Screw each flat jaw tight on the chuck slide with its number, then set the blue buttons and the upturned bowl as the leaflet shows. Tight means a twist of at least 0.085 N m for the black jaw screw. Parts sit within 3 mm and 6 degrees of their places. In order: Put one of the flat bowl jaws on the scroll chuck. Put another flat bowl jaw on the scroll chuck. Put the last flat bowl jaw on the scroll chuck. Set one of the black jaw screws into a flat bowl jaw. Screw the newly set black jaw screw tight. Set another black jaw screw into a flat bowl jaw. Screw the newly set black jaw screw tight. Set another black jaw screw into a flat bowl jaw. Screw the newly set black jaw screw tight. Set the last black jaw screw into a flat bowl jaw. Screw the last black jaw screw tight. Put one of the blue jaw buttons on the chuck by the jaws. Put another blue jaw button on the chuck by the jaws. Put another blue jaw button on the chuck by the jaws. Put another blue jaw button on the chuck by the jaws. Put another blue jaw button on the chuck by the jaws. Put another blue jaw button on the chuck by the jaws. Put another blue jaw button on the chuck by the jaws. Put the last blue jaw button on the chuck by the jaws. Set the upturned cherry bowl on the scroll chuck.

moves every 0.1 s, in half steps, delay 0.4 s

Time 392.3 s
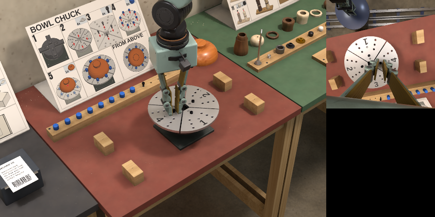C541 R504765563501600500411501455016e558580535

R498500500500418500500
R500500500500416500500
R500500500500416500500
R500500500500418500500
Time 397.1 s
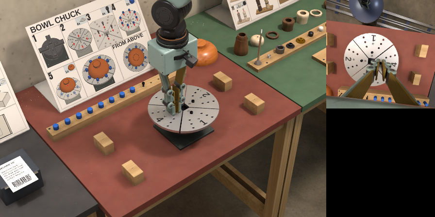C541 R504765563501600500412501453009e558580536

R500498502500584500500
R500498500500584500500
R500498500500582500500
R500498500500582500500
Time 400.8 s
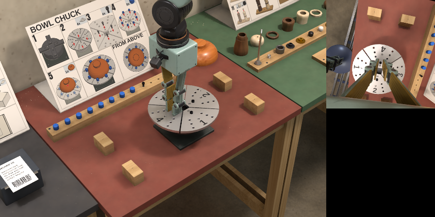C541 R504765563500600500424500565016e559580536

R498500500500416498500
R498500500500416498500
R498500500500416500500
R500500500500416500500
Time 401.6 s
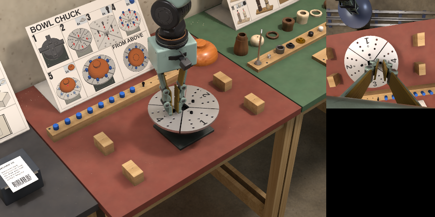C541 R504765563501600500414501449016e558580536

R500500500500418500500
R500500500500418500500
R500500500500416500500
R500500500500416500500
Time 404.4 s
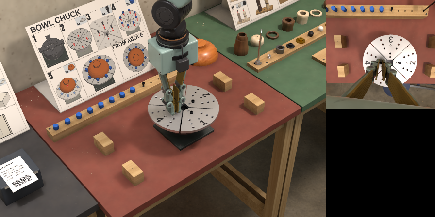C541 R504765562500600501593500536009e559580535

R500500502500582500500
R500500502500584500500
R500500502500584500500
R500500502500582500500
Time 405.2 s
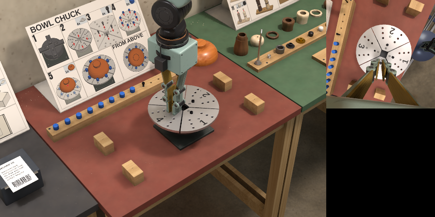C541 R504765562501600500565500424009e559580536

R500500502502582500500
R500500502502584500500
R500500502500584500500
R500500502500582500500
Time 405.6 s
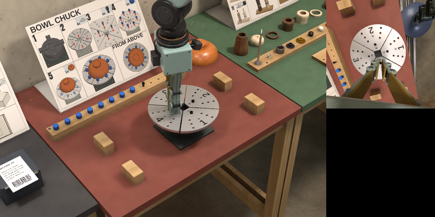C541 R504765563501600500510500400009e559580536

R500500502500582500500
R500500502500582500500
R500500502500584500500
R500500502502584500500
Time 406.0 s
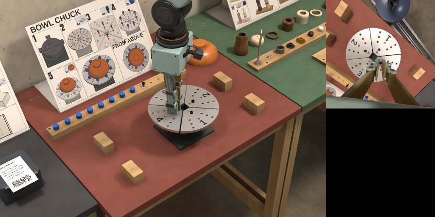C541 R504765563501600500450500413009e558580536

R500500500502582500500
R500500500500582500500
R500500500500582500500
R500500500500584500500
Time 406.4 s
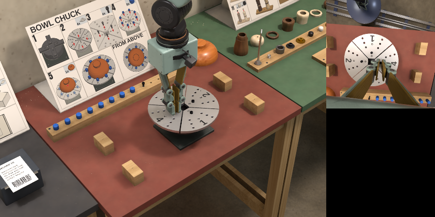C541 R504765563501600500409501458008e559580536

R500500500500584500500
R500500500500582500500
R500500500500582500500
R500500500500584502500
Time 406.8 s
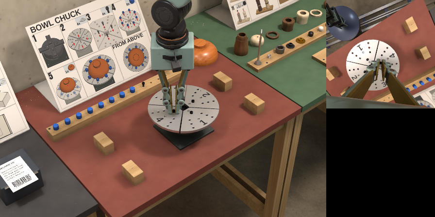C541 R504765563501600500401501517008e558580535

R500500500500584502500
R500500500500584500500
R500500500500582500500
R500500500500582500500
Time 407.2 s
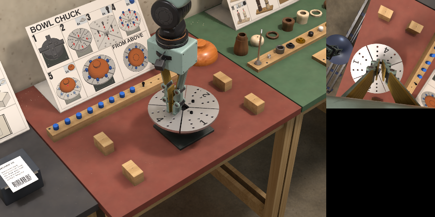C541 R504765563500600500429500571008e559580535

R500500500500582500500
R500500500500580500500
R500500500500552500500
R500500500500520500500
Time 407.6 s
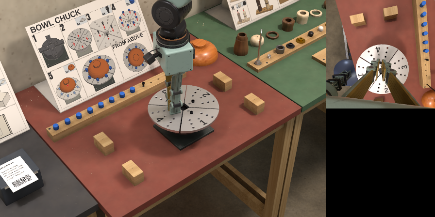C541 R504765563500600500483500599008e559580535

hold
hold
hold
hold
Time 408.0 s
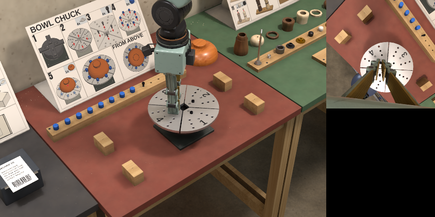C541 R504765562500600500522500598008e559580535

hold
R500502500
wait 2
R500502500500500500508
hold
R500502502
hold
R500500500500484500500
R500500500500452500500
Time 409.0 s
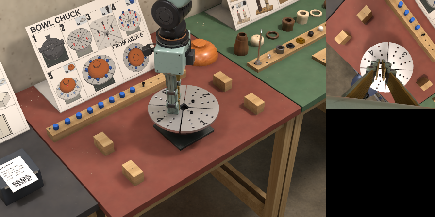C541 R504765562500600500521500598009e559580535

R500500500500426500500
R500500500500418500500
R500498500500416500500
R500500500500416500500
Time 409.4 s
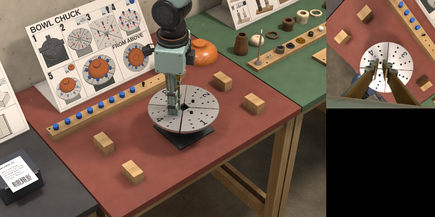C541 R504765563500600500513500599016e558580536

R500500500500416500500
R500500500500418500500
R500500500500418500500
R500502500500416500500
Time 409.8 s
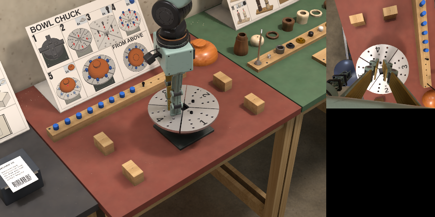C541 R504765563500600500454500589016e559580536

R500502500500416500500
R500500500500416500500
R500500500500418498500
R500500500500418498500
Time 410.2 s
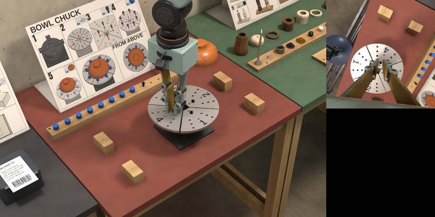C541 R504765563500600500412500547016e559580535

R500500500500418500500
R500498500500416500500
R500500500500416500500
R498500500500416500500
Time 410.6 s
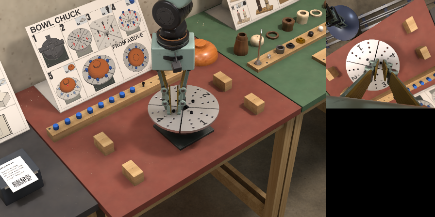C541 R504765563501600500401501487016e558580536

R500500500500418500500
R500500500500418500500
R500500500500416500500
R502500500500416500500
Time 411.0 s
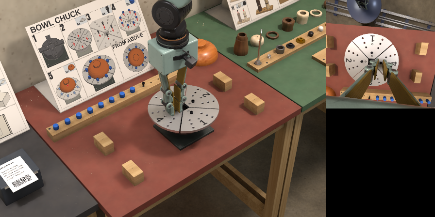C541 R504765563501600500427501432016e558580536

R502500500500418500500
R500500500500418500500
R500500500500418498500
R500500500500416498500
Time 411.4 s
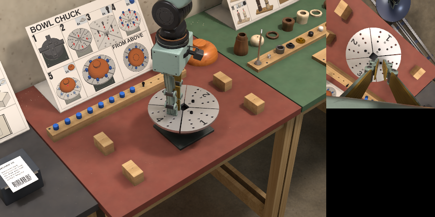C541 R503765563500600500480501402016e559580536

R500500500500416500500
R500500500500418500500
R500500500500418500500
R498502500500416500500
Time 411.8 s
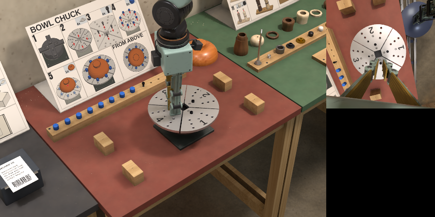C541 R504765563501600501540500408016e558580536

R500500500500416500500
R500498500500416500500
R500500500500418500500
R500500500500418500500
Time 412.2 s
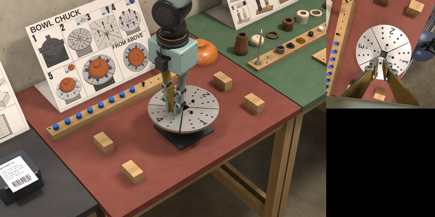C541 R504765562500600501585500448016e558580536

R500500500500418500500
R500500500500416500500
R500500500500416500500
R500500500500416500492
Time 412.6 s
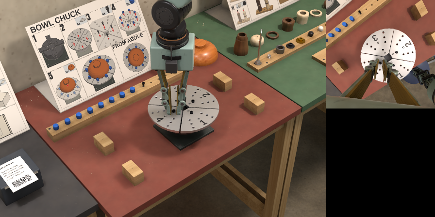C541 R504765562500600501600500506016e558580535

R500500500500440500500
hold
R500500502500518500500
R500500502500556500500
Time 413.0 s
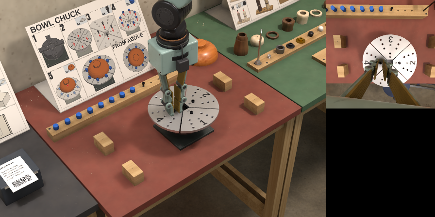C541 R504765562500600501578500563016e558580535

R500500502500578500500
R500500502500586500500
R500500502500586500500
R500498502500586500500
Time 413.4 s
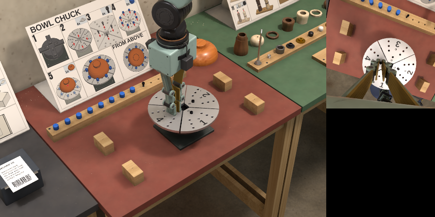C541 R504765562500600501572500570009e558580535

R500498502500586500500
R500498502500584500500
R500498502502584500500
R500498502502584500500
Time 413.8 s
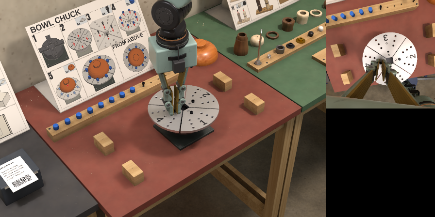C541 R504765562500600500599500516009e558580536

R500500500500586500500
R500500500500586500500
R498500500500584500500
R498500500500582500500
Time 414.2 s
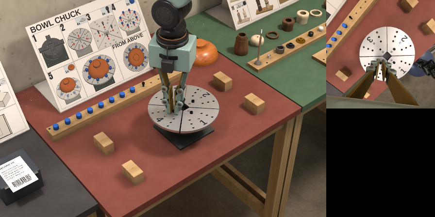C541 R504765562500600501590500457009e558580536

R498500500500582500500
R498500500500582500500
R498500500500582502500
R498500500500582502500
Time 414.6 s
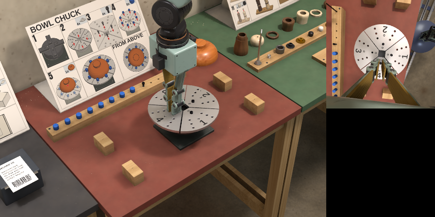C541 R504765563501600500548500412008e558580536

R498500500500584500500
R498500502500584500500
R498500502500582500500
R498500502500582500500
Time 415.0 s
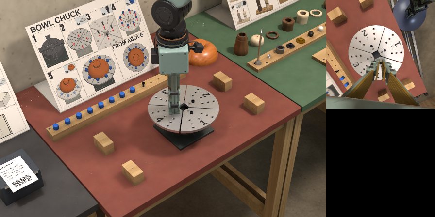C541 R504765563500600500489500401008e559580536

R498500502500582500500
R498500502502582502500
R498500502502584502500
R500500502500584500500
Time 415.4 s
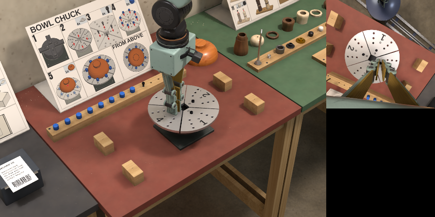C541 R504765563501600500434500425008e558580536

R500500502500582500500
R500500502500582500500
R500500502500582500500
R500500502500584500500
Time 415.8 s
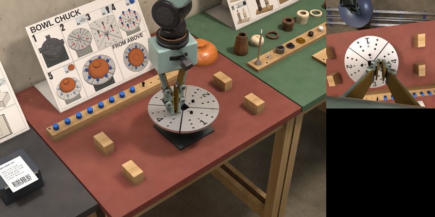C541 R504765563501600500403501477008e558580535

R500500502502584500500
R500500502502582500500
R500500502500582500500
R500500502500582502500
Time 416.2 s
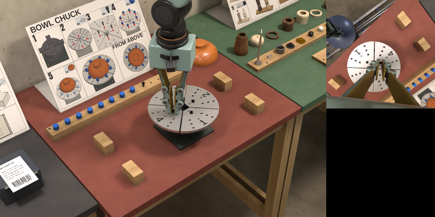C541 R504765563501600499407501536008e559580536

R500500500500584500500
R500500500502584500500
R498500502502582500500
R498500502500580500500
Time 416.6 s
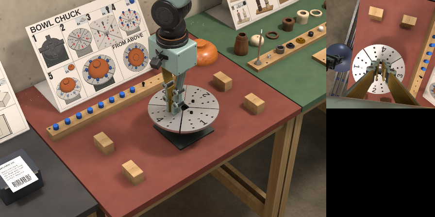C541 R504765563500600499445501583008e559580536

R498500502500554500500
R498500502500524500508
R500502502
hold
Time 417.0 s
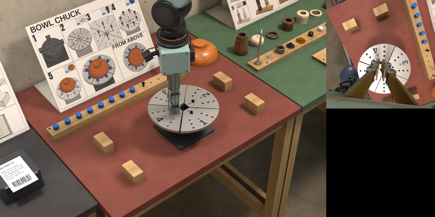C541 R504765562500600500502500600008e558580536

hold
hold
hold
R500500500500502500500
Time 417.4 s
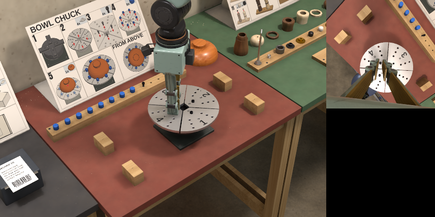C541 R504765563500600500520500598017e558580536

R500500500500498500500
R500500500500470500500
R500500498500436500500
R500500498500420500500
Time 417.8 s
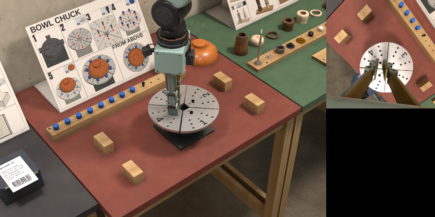C541 R504765563500600500520500598017e558580536

R500498500500418500500
R500498500500418500500
R500500500500418500500
R500502500500418500500
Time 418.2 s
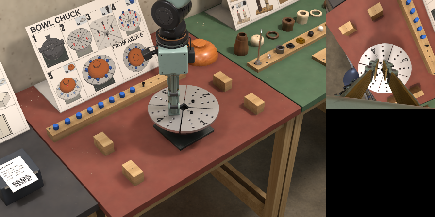C541 R504765563500600500483500599017e558580536

R500500500500418500500
R500500500500418500500
R498500500500420500500
R498500500500420500500
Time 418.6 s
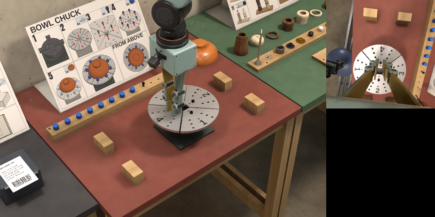C541 R504765563500600500430500571017e558580535

R500500500500418500500
R502500500500418500500
R500500500500418498500
R500500500500418498500
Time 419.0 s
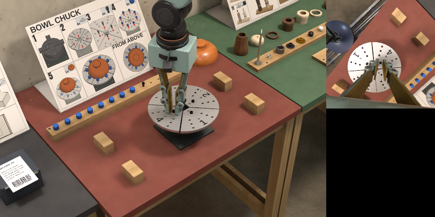C541 R504765563500600500402500519017e558580535

R500500500500418500500
R500500502500418500500
R500500500500420500500
R500500500500420500500
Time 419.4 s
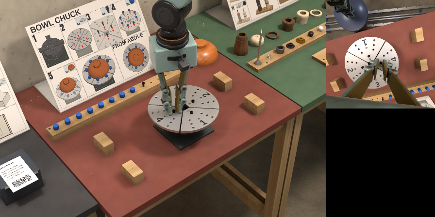C541 R504765563501600500408501460017e558580535

R500500500500418500500
R500500500500418500500
R500500500500418498500
R500500500500418498500
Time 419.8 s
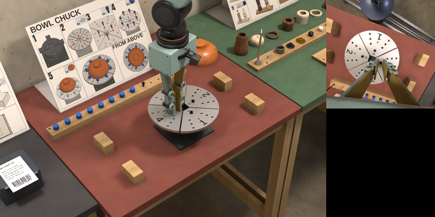C541 R504765563501600500447501415017e558580536

R498500500500418500500
R500500500500418500500
R500500500500418500500
R500500500500418500500
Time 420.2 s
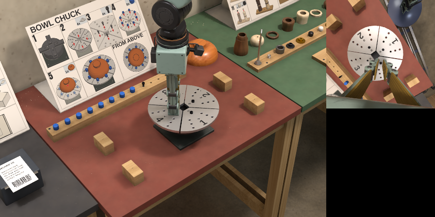C541 R503765563501600501505501400017e558580536

R500500500500418500500
R502500500500420500500
R500500500500420500500
R500500500500418500500
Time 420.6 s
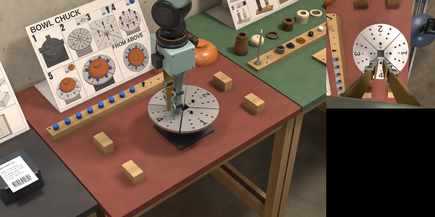C541 R503765563500600501561500421017e558580536

R500500500500418500500
R500500500500418500500
R500500500500428500500
R500500500500458500500
